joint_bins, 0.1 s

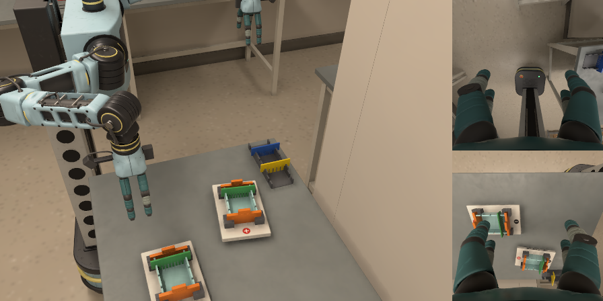R joints 82 147 -73 116 102 -98 -125, 110 -579 211, 0 0 -100, -11 99 0, 112, tips 19 -66 131, 19 66 131, -19 66 131, -19 -66 132. L joints 103 10 -82 60 -83 105 -38, 538 38 272, 0 0 -100, 0 -100 0, 112, tips 19 66 131, 19 -66 131, -19 -66 131, -19 66 131. Torso joints 655. Base. Camera 164 -1292 921, 17 74 -65, 98 -22 0

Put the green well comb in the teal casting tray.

done
